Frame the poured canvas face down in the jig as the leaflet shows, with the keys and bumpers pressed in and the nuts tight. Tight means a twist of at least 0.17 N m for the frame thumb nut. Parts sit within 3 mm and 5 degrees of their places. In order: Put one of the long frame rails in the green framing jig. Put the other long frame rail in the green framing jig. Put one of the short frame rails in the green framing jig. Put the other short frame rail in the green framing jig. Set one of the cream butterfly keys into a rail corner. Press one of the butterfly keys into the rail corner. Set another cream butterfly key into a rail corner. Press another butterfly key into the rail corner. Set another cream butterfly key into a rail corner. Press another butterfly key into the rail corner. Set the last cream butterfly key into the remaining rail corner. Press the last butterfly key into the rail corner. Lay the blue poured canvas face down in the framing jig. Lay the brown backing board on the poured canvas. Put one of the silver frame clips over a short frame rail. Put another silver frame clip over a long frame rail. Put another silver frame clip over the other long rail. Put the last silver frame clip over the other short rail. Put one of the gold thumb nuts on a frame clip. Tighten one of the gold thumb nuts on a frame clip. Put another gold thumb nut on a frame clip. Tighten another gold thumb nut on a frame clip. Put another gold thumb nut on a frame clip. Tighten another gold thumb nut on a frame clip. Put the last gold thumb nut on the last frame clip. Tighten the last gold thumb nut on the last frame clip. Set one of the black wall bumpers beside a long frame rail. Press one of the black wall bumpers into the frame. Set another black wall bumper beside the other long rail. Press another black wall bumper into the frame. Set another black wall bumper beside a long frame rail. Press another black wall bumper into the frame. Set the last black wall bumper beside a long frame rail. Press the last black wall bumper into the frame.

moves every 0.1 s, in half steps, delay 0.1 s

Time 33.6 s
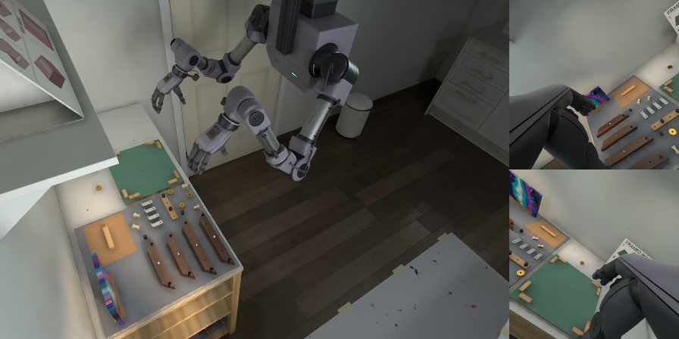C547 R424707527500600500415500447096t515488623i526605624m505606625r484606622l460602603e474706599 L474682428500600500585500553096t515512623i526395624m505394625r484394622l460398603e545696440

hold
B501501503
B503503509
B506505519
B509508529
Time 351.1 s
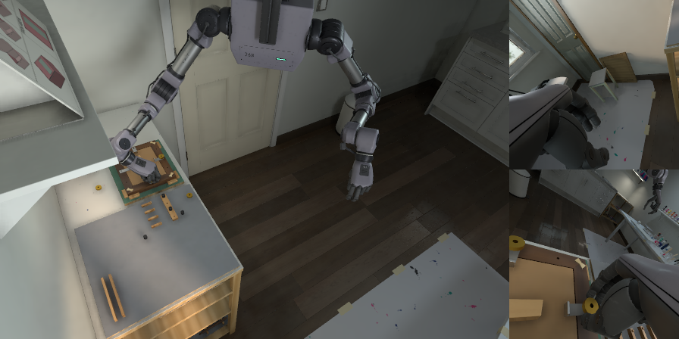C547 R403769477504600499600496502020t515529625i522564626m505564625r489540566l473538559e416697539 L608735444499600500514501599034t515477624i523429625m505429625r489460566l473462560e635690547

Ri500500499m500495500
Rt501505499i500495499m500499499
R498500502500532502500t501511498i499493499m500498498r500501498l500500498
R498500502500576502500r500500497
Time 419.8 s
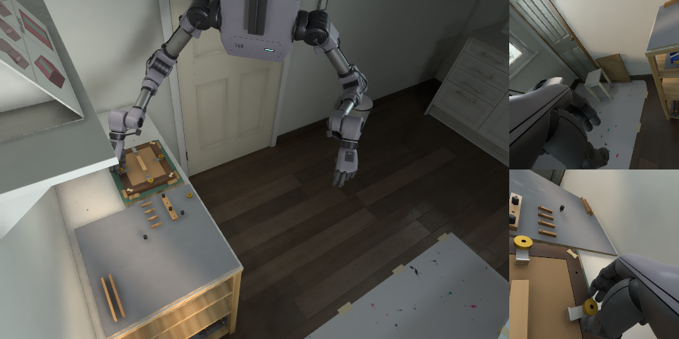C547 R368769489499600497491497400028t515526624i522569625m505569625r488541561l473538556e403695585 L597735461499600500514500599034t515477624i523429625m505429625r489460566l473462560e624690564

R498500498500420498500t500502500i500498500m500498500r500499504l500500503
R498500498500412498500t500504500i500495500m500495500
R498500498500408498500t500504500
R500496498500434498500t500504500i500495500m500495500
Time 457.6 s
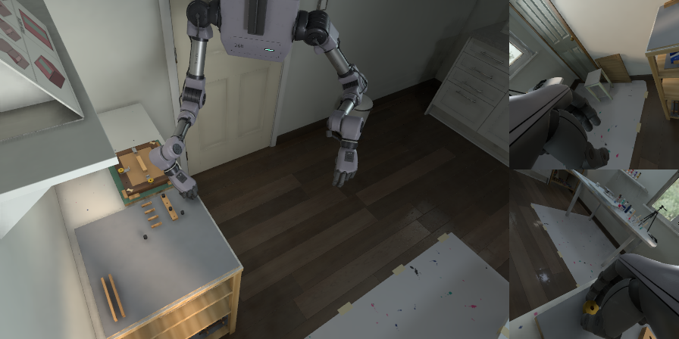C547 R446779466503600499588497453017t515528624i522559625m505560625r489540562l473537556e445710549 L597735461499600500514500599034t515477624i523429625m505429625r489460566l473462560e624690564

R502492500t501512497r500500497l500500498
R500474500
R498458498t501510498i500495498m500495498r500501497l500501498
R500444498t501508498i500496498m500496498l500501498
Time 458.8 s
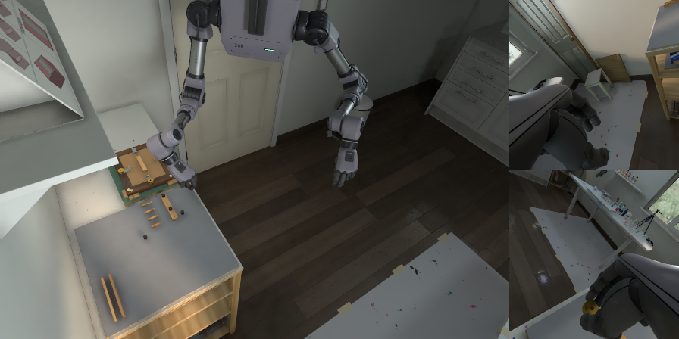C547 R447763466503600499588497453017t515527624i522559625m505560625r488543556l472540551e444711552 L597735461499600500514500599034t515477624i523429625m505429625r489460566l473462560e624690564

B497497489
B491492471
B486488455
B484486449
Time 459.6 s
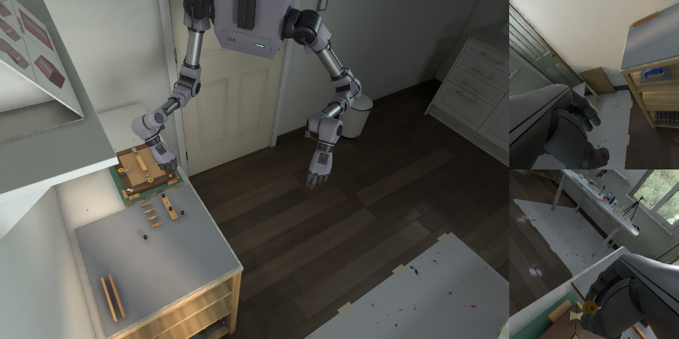C547 R423763488503600498579496438017t515527624i522559625m505560626r488543556l472540551e436711573 L570735457499600500531500595034t515477624i523429625m505429625r489460566l473462560e616690553

hold
hold
hold
hold
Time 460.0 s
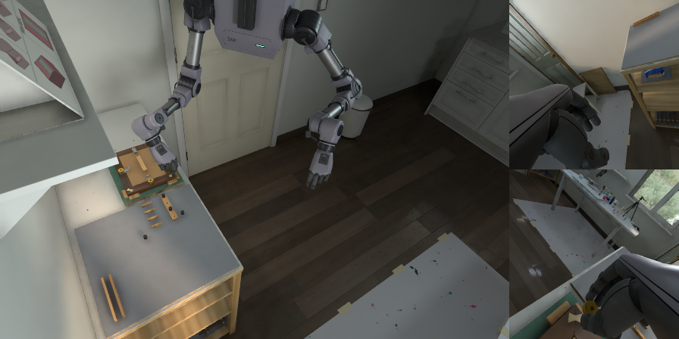C547 R424763487503600498579496439017t515527624i522559625m505560626r488543556l472540551e436711573 L572735457499600500531500595034t515477624i523429625m505429625r489460566l473462560e616690553

R485494510500496500500
R468490523500490500500
R444490542502484500500
R429494555502480500500
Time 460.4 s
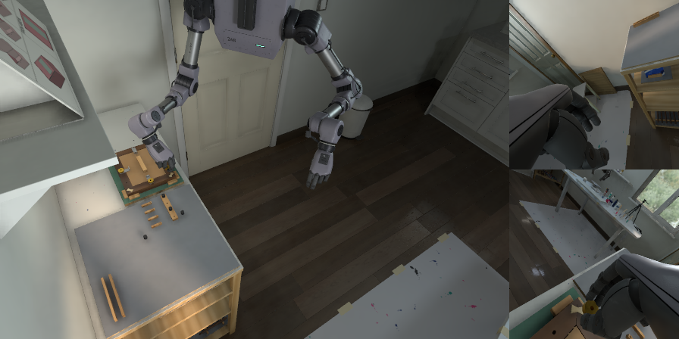C547 R420762491503600498582496443017t515527624i522559625m505560626r488543556l472540551e433710574 L571735457499600500531500595034t515477624i523429625m505429625r489460566l473462560e616690553

R416496567502476500500
R412498569502474500500
R412498565502474502500
R414500561502476502500
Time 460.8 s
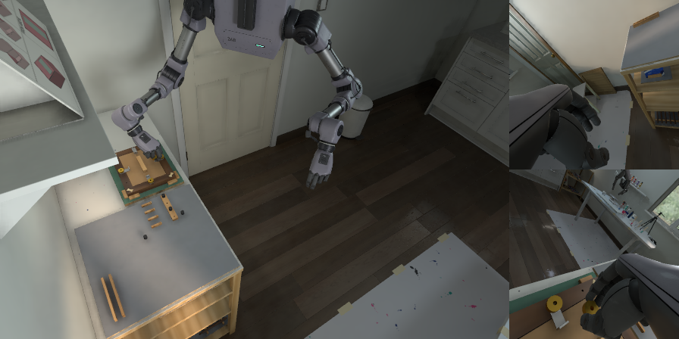C547 R402761504503600500591498458017t515527624i522559625m505560626r488543556l472540551e416706582 L571735457499600500531500595034t515477624i523429625m505429625r489460566l473462560e616690553

R410502563502476500500
R410504565502476500500
R414512563502476502500
R427524558502478502500
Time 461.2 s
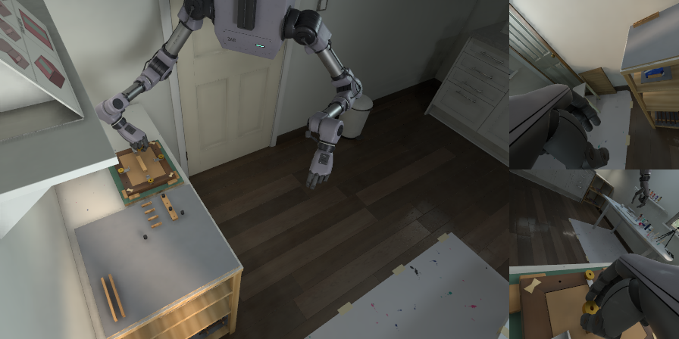C547 R383761518502600501597498475017t515527624i522559625m505560626r488543556l472540551e402699585 L571735457499600500531500595034t515477624i523429625m505429625r489460566l473462560e616690553

R448530543502484502500
R467528527502490502500t501510498i500495499m500494498
R485518514502494500500t501511497i500495498m500494497
Rt501512497i500494498
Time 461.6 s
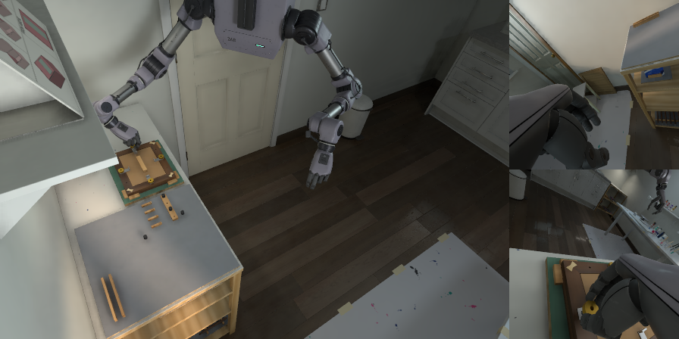C547 R372767527502600502599499486017t515528624i522559626m505560626r488543556l472540551e398696583 L571735457499600500531500595034t515477624i523429625m505429625r489460566l473462560e616690553

R498500500500500502500
R500500500
hold
hold
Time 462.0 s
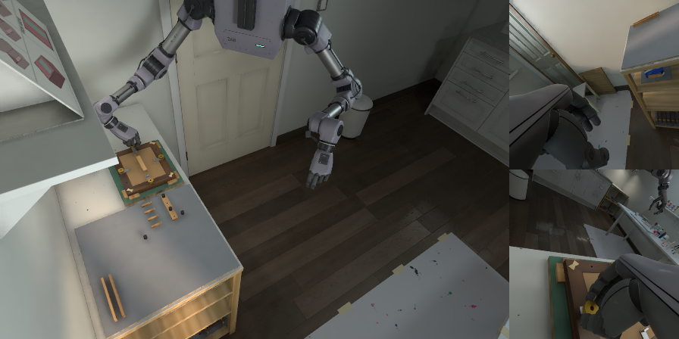C547 R372768527501600503599499486017t515528624i521559625m505560625r488543556l472540551e398696582 L572735457499600500531500595034t515477624i523429625m505429625r489460566l473462560e616690553

R500502500
R500504500498500500500
R502506500
hold
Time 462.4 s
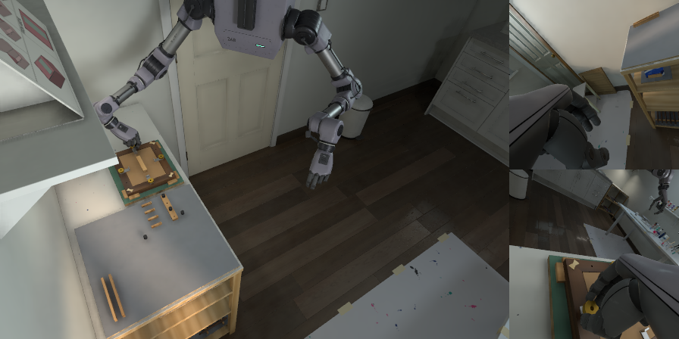C547 R372768527501600502599499486017t515528624i521559625m505560625r488543556l472540551e398696582 L572735457499600500531500595034t515477624i523429625m505429625r489460566l473462560e616690553

R502504500
R500504500
hold
R498502500
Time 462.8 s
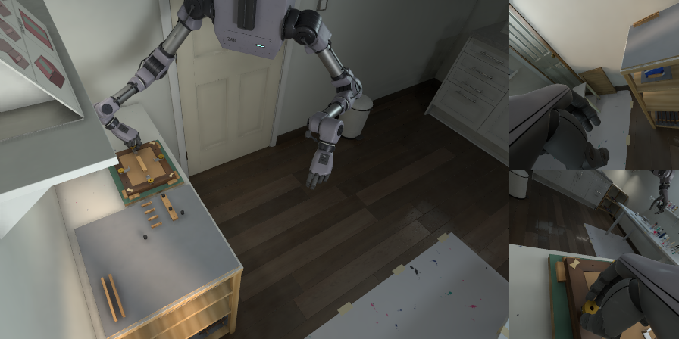C547 R373769527501600502599499486017t515528624i522559625m505560625r488543556l472540551e398696582 L572735457499600500531500595034t515477624i523429625m505429625r489460566l473462560e616690553

hold
hold
R498502500498546498500
R496502500496592496500
R496502504496608496500
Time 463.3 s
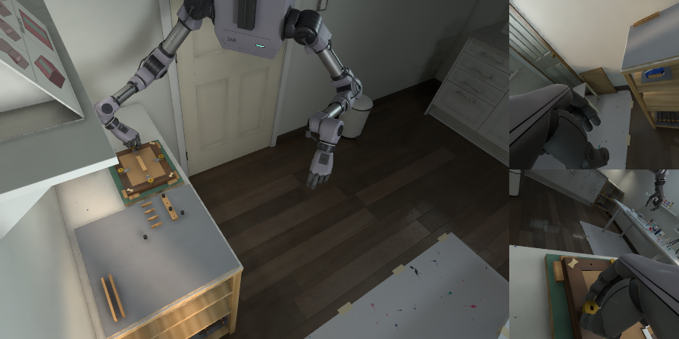C547 R372769526502600501596499473017t516528624i522559625m505560625r488543556l472540551e397695586 L572735456499600500531501595034t515477624i523429625m505429625r489460566l473462560e616690553

R496502502496612498500
R498502502498606500500
R500502504500604502500
R500504502498598502500
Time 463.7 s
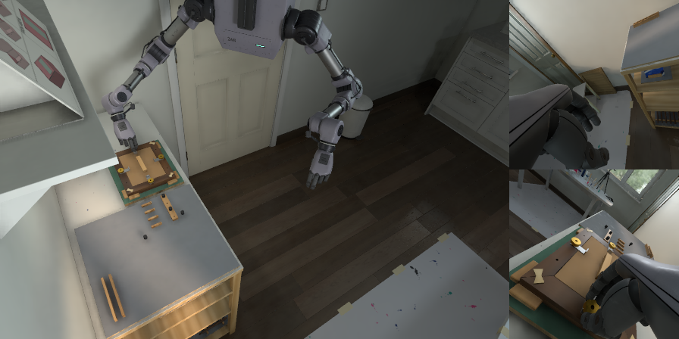C547 R372769526502600498548497412016t515529624i522560626m505561625r488543556l472540551e396691611 L572735457499600500531500595034t515477624i523429625m505429625r489460566l473462560e616690553

R502504502496596500500t500509498m500492497
R502502502498594500500
R502502502500590502500
R502502502500594502500
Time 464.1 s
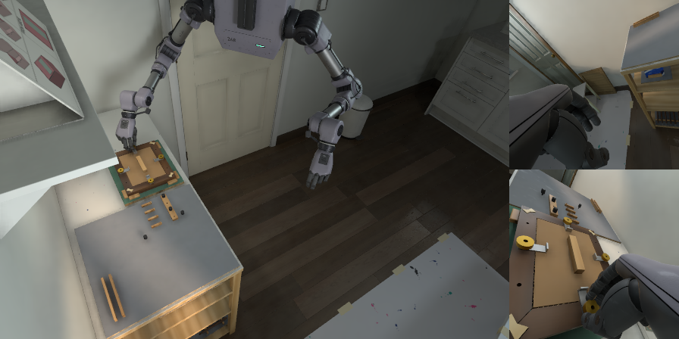C547 R372769526501600497479497402017t515529624i522560625m505561625r488543556l472540551e409697621 L571735457499600500531500595034t515477624i523429625m505429625r489460566l473462560e616690553

R502502502500602502500
R502504502500608502500
R502504502500610502500
R502504502502612502500
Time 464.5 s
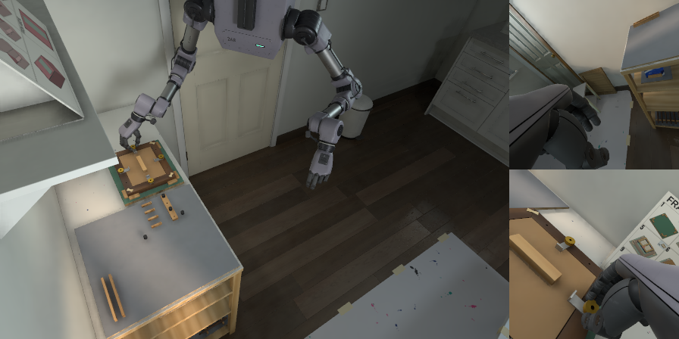C547 R372769526499600497419497442016t515529624i522560625m505561625r488543556l472540551e427707614 L571735457499600500531500595034t515477624i523429625m505429625r489460566l473462560e616690553

R502502500504610502500
R504502500504612502500t502510498
R504502500502612502500
R504502500502598500500t501507498i500495498m500494497
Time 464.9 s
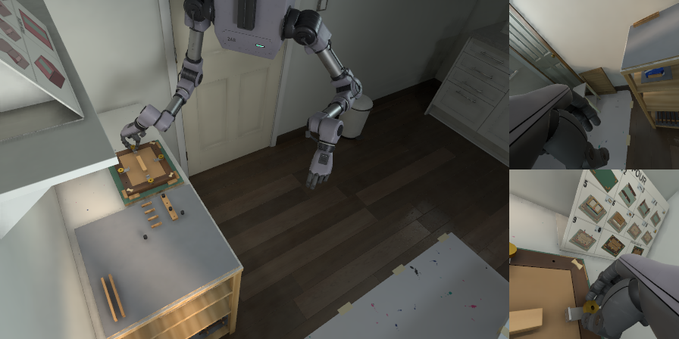C547 R372769526497600500402497519016t515529624i522560625m505561625r488543556l472540551e436712594 L571735457499600500531501595034t515477624i523429625m505429625r489460566l473462560e616690553

R506500499502520500500t500502499i500498499m500498499
R506498499502438500500t499500500i500501500m500501500
R506498503502398500500t499499500
R502498502500390500500t499499500m500501500
